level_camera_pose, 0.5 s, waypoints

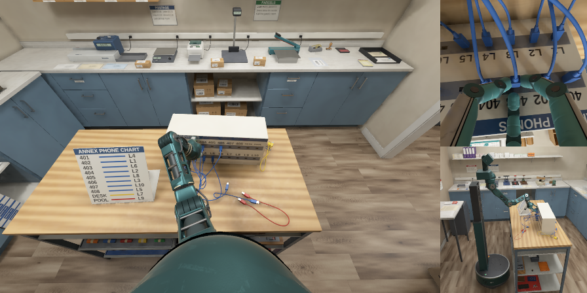R -130 664 548, -2 71 70, -80 -43 41, 16, tips 0 -12 153, 16 9 155, -17 10 153. Base. Head 0 50. Camera 833, 0 77 64, 100 0 0
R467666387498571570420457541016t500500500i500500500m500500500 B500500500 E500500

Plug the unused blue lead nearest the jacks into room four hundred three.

R468666387498571570420457541032t500487498i508505500m497502500
